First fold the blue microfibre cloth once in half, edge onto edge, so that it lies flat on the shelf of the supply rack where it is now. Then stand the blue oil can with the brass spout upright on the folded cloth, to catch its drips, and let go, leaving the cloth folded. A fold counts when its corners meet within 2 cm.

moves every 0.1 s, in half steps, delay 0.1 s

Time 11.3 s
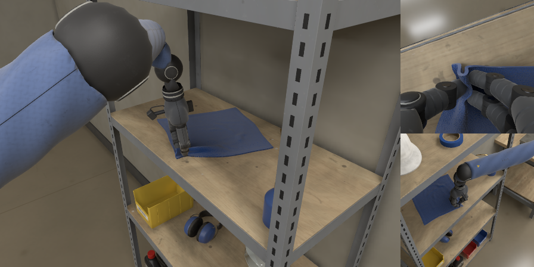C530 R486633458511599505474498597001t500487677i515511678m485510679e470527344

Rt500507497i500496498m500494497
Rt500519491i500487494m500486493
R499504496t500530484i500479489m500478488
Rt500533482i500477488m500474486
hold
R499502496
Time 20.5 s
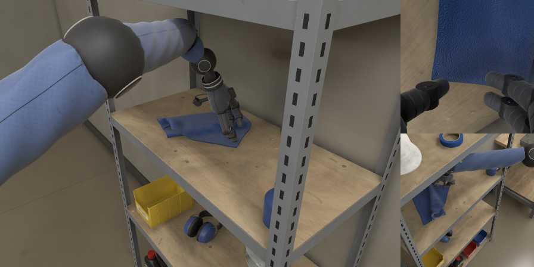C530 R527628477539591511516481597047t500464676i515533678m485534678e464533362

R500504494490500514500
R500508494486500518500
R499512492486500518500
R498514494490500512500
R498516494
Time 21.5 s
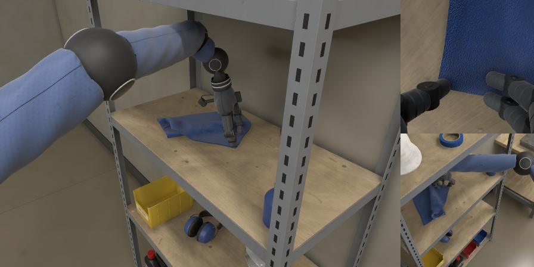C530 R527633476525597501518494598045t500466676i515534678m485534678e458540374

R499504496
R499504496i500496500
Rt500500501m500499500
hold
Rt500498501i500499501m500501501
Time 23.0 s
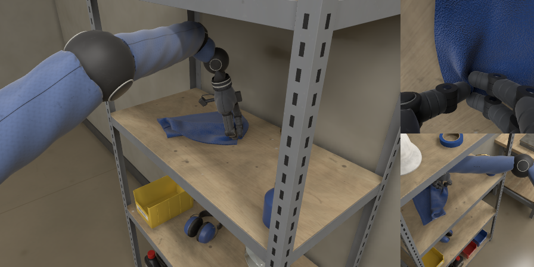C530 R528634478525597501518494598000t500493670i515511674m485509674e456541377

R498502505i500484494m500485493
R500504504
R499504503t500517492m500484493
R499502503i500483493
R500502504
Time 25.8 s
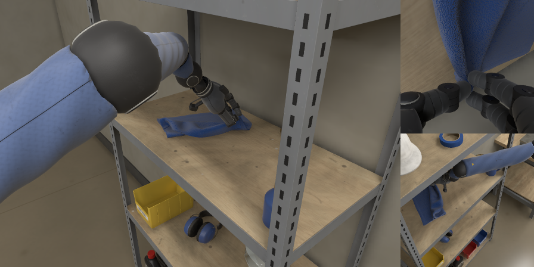C530 R528622490555572542487458590000t500494672i515510677m485508676e472532347

hold
hold
R500492504499496496500i500479490m500481490
R501486515495492493500t500521489
R502480527494488490500
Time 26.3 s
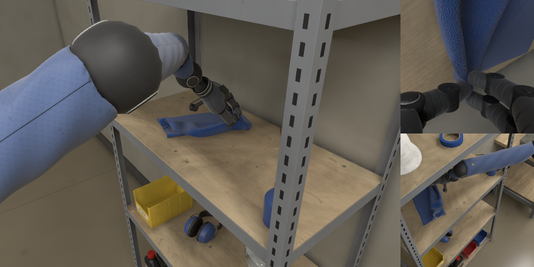C530 R529622491556571543484459590000t500494672i515510677m485508676e472532347

R503478535492484486500
R507478540489480483500t500521488m500480490
R506480545487478483500i500478489
R510490548489474487500
R510502548490472491500
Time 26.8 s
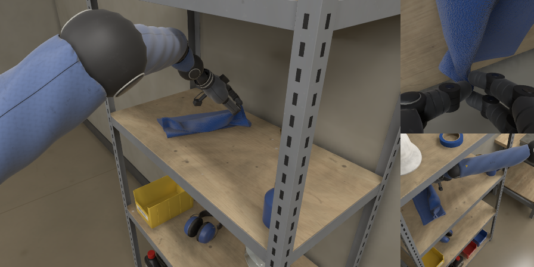C530 R531617502557568545464471589000t500494673i515510677m485508677e466530356

R512510543489474494500
R509510540490476497500
R504508528493480498500
R503504518497486499500
R498500507499492498500
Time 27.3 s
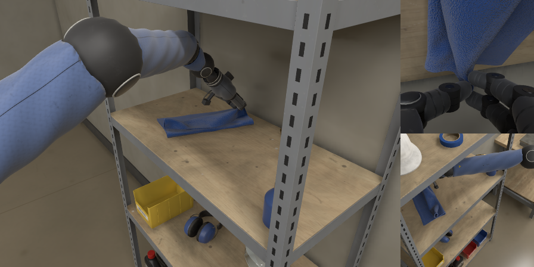C530 R534621513549571551445480581000t500494673i515510677m485508677e462535365

hold
hold
hold
R504504505503498507500
R509512512506496515500
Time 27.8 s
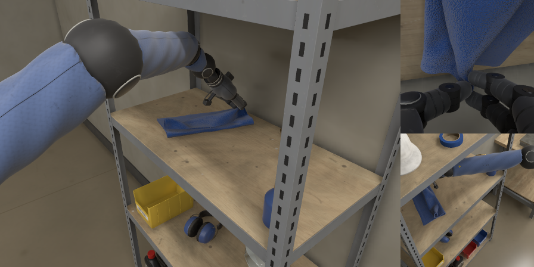C530 R533621514548571551443480580000t500494673i515510677m485508677e462535365

R515520516510492520500
R517524517511490524500
R516522515510490522500
R511514511508492516500
R503504503505496509500
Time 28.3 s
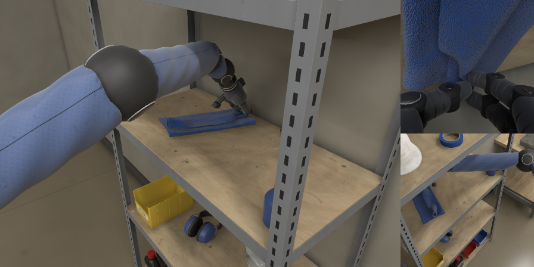C530 R538628519531574559443464574000t500495672i515510677m485508677e468545365

hold
R497494497
hold
hold
hold
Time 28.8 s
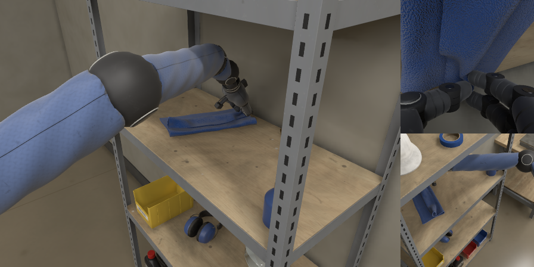C530 R538629519528574561444461573000t500495672i515510677m485508677e469547364

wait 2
Rt500504498i500494497m500496498
Rt500464508i500532505m500534505
Rt500443507i500560502m500555504
Rt500437503m500562500
Rt500452495i500539496m500541496
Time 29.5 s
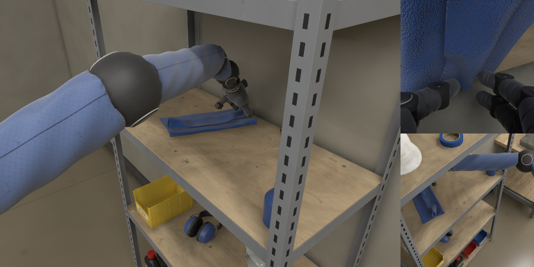C530 R538628520528574561443461573066t500459680i515549682m485546682e469547364

Rt500460492
Rt500467492i500508498
Rt500474492
Rt500479494
hold
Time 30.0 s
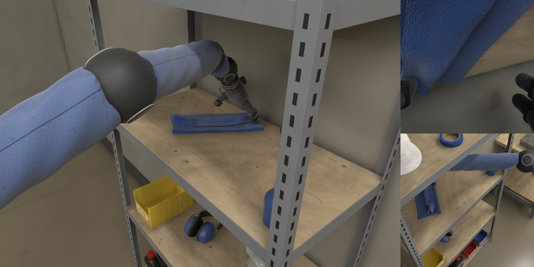C530 R538626520530574560443463573133t500420674i515575678m485575678e468546366

Rt500489497
Rt500493499
Rt500495500
Rt500497501
Rt500498501
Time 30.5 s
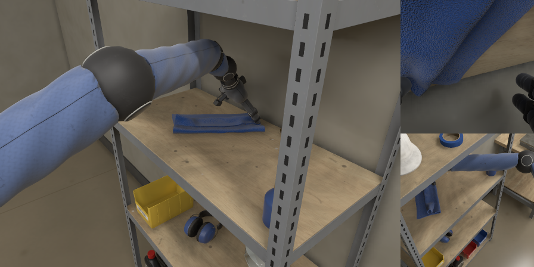C530 R538626520530575559442465574138t500415674i515575678m485575678e467546367

Rt500499501
Rt500500501
Rt500500501
R500516500t500501501
Rt500502501
R498510501504496505500t500503501
R498504501502492499500t500504501
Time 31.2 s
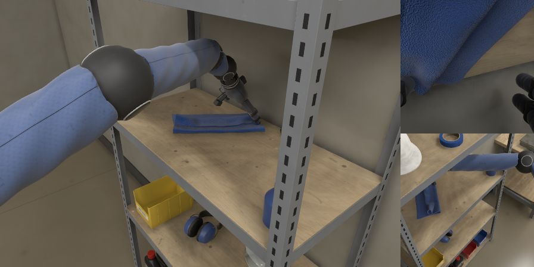C530 R538626519531575558443466575134t500418676i515575678m485575678e466546367

R499492503500486494500t500504501
R497476499495482487500t500504501
R494464496491478482500
R488458492488476481500
R480470482492472484500
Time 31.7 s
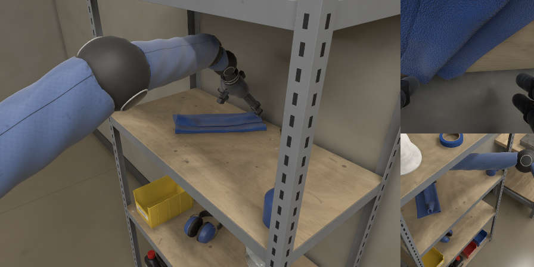C530 R538622519531576557429479567130t500423677i515575678m485575678e464542368

R470486473495468487500t500500499
R468498465496466491500
R466500466497464493500
R466500468496464491500
R466498468496466491500
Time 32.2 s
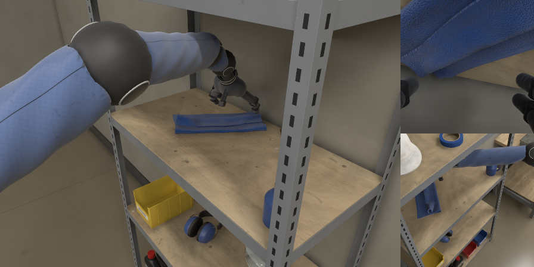C530 R531620513522576562410491543129t500423676i515575678m485575678e467534358

R464496469497466493500
R464496469497464493500
R466502466498464494500
R463504469502464499500
R464508473506466504500
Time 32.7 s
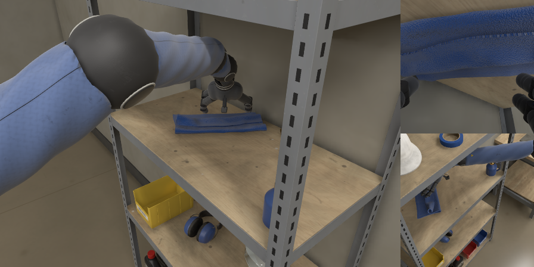C530 R522621505507576565401499512129t500423676i515575678m485575678e471531347

R465508475509466507500
R463510476508466510500
R466508479508470510500
R474506482507476508500
R480502486506482504500
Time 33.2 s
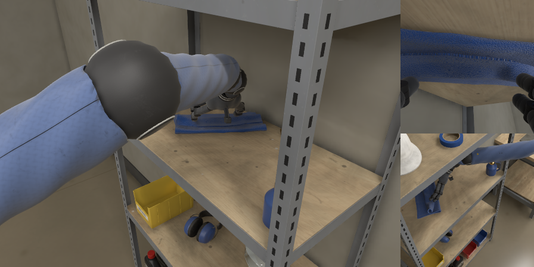C530 R512625499482571568402494481130t500423676i515575678m485575678e480537336

hold
R495496498
R497498497501500502500
R497498497
hold
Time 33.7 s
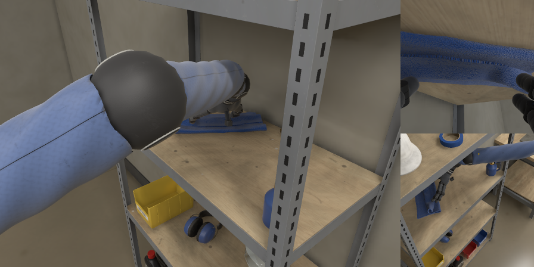C530 R511625498479570569403493477130t500423676i515575678m485575678e481539335

R500496496494506500500
R503496492489512498500
R503494490484518498500
R504496488480524497500
R506502487479526495500
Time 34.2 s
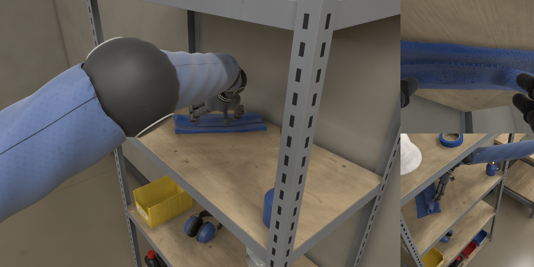C530 R512625496486575564401491488130t500423676i515575678m485575678e478535337

R506508489479524495500
R504518494486516497500
R499524503
R497518514
R496502529
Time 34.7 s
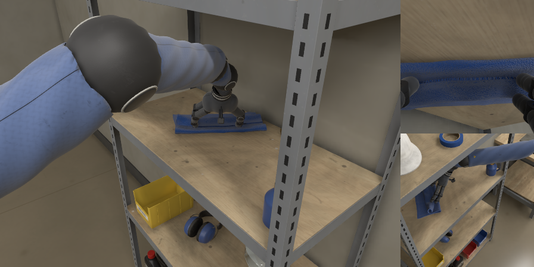C530 R514631495496583556400493503129t500423676i515575678m485575678e473530343

R495496543
R494494552
R494494556
R495496555
R497496555
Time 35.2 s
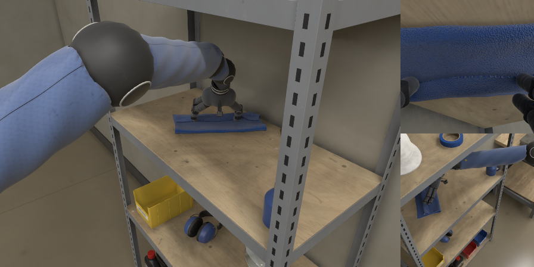C530 R513631509496583556400493503129t500423676i515575678m485575678e468534356

R495496555
R494496556
R495496553
R495494549
R496494540
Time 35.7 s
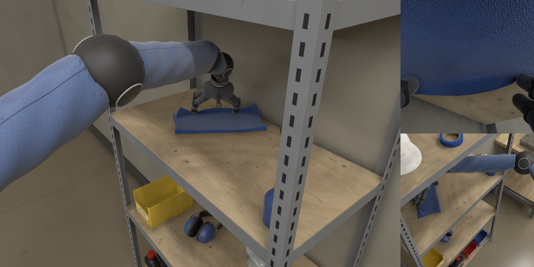C530 R513631526496583555400493503129t500423676i515575678m485575678e460543374

R496494523
hold
hold
hold
hold
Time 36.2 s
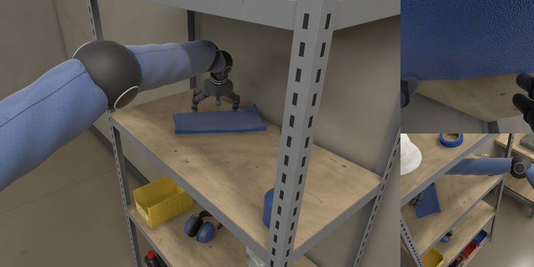C530 R513631529496583556400493503129t500423676i515575678m485575678e458545377

hold
R498484488
R496470472499500498500
R494468445
R490476423
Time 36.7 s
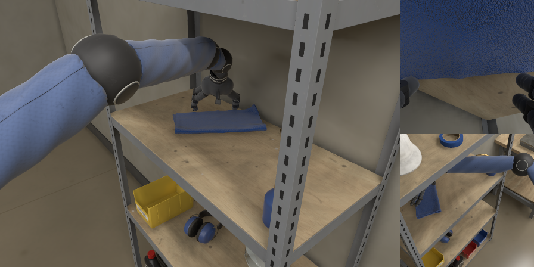C530 R512628525497583556400494503129t500423676i515575678m485575678e459542374

R488486413
R485494411
R488506419
R492514428
R495518448
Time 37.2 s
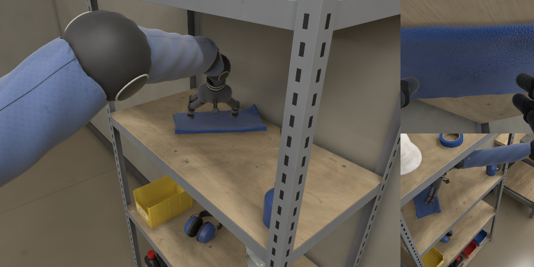C530 R510627503497583556400494503129t500423676i515575678m485575678e468530352

R497516465
R497508482
hold
hold
hold
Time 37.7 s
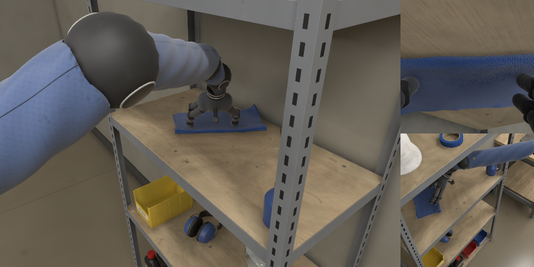C530 R510630497497583556400494503129t500423676i515575678m485575678e471529345

hold
R497496497
R497504499
R497512499
R497510497
R497504497
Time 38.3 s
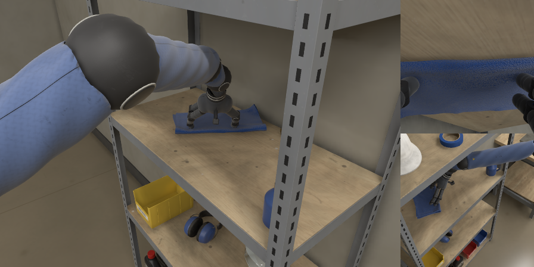C530 R510632497497583556400494503130t500423676i515575678m485575678e472530345

hold
hold
R490500497t500500501
R481500496
R477500496500500500500
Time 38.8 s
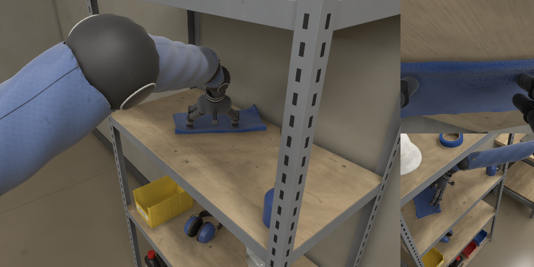C530 R509632497497583556400495503131t500421676i515575678m485575678e472530345

R475500497i500501500
R475500497
R478500498t500502500i500502500
R484500498t500503500
hold
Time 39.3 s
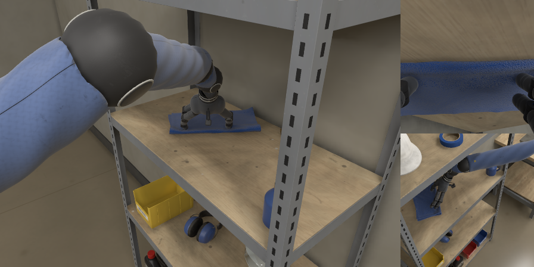C530 R504632497498583556400495503131t500422676i515575678m485575678e471528344

hold
Rt500502501
R495500498
R484500498
R473500497
R469498497
